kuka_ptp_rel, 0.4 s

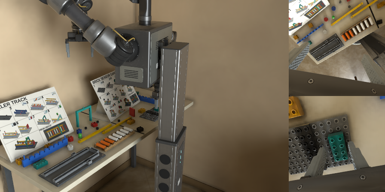R joints 38 81 -121 122 -8 -39 -68, 115 -461 45, 1 0 -100, -22 -98 0, 46. L joints 133 17 -99 127 -67 35 -37, 371 98 511, 0 0 -100, -87 -49 0, 110. Torso joints 903. Base. Camera -477 1355 855, 34 -87 -36, -93 -37 2

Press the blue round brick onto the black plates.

R: PTP_REL {A1 11.82, A2 -5.56, A3 8.00, A4 5.23, A5 -28.23, A6 -1.95, A7 32.30}
L: PTP_REL {A1 -0.03, A2 -0.10, A3 -0.06, A4 -0.18, A5 -0.03, A6 0.02, A7 -0.12}
